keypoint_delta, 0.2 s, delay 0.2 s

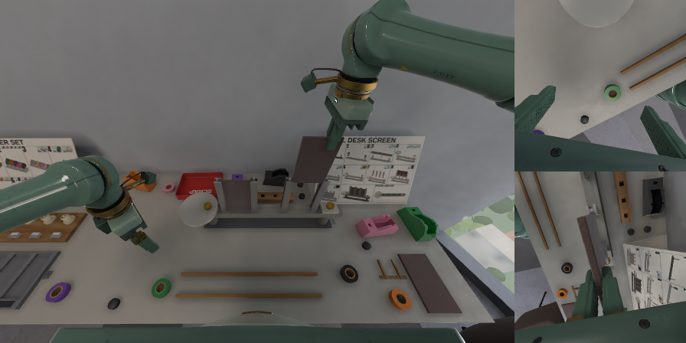R 180 262 339, -3 100 -1, -1 1 100, 7. L -299 437 192, 0 100 0, 71 0 -70, 110. Base. Head 0 47. Camera 670, 0 73 68, 100 0 0

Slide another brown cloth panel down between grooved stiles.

R495530499503500508504500494 L500500500
